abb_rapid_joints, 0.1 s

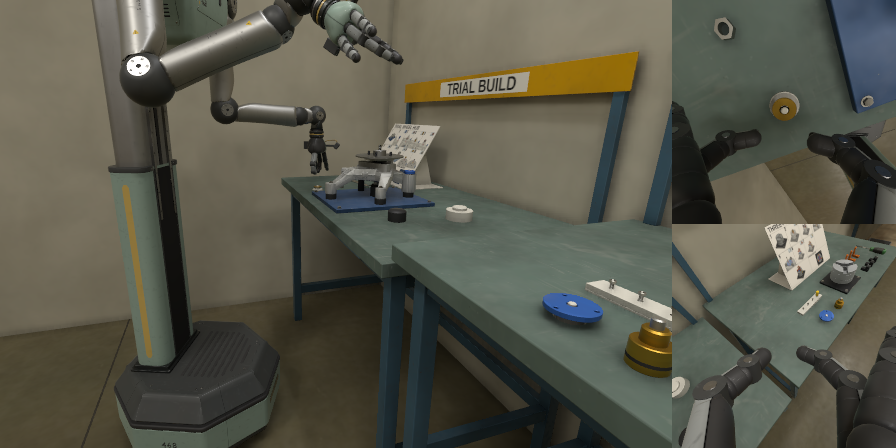R joints 8 29 -11 122 37 -77 97, 610 -396 1194, 76 -36 -54, -43 -90 0, 25, tips 0 -22 145, 23 100 131, 0 21 147, -23 102 129. L joints -5 -3 31 98 -1 -92 53, 381 415 849, 0 0 -100, -13 -99 0, 42, tips 0 31 129, 23 -99 132, 0 -29 131, -23 -100 131. Torso joints 932. Base. Camera 559 -1164 1088, -6 96 -28, 100 6 1
T_ROB_R: MoveAbsJ [7.6,28.8,-10.7,122.5,37.1,-77.3,96.5], vmax, fine, tool0;
T_ROB_R: g_MoveTo 25.4;
T_ROB_R: Set_thumb [0.0,-22.4,145.2];
T_ROB_R: Set_index [23.0,100.3,131.3];
T_ROB_R: Set_middle [0.0,20.7,146.9];
T_ROB_R: Set_ring [-23.0,102.2,129.1];
T_ROB_L: MoveAbsJ [-4.6,-3.0,30.5,97.9,-1.4,-92.4,53.3], vmax, fine, tool0;
T_ROB_L: g_MoveTo 42.1;
T_ROB_L: Set_thumb [0.0,30.9,128.9];
T_ROB_L: Set_index [23.0,-99.4,132.0];
T_ROB_L: Set_middle [0.0,-28.9,130.6];
T_ROB_L: Set_ring [-23.0,-100.3,131.2];
Set_torso [932.5];
Set_base [0.0,0.0,0.0];

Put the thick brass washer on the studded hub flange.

T_ROB_R: MoveAbsJ [7.6,28.9,-10.7,122.6,37.2,-77.4,96.5], vmax, fine, tool0;
T_ROB_R: g_MoveTo 25.2;
T_ROB_R: Set_thumb [0.0,-23.0,145.1];
T_ROB_R: Set_index [23.0,102.8,128.8];
T_ROB_R: Set_ring [-23.0,102.0,129.4];
T_ROB_L: MoveAbsJ [-4.5,-2.9,30.6,97.3,-1.4,-91.9,53.2], vmax, fine, tool0;
T_ROB_L: g_MoveTo 42.3;
T_ROB_L: Set_thumb [0.0,30.9,129.0];
T_ROB_L: Set_index [23.0,-102.3,129.2];
T_ROB_L: Set_middle [0.0,-29.2,130.7];
T_ROB_L: Set_ring [-23.0,-103.4,128.2];
Set_base [0.3,-0.1,0.0];
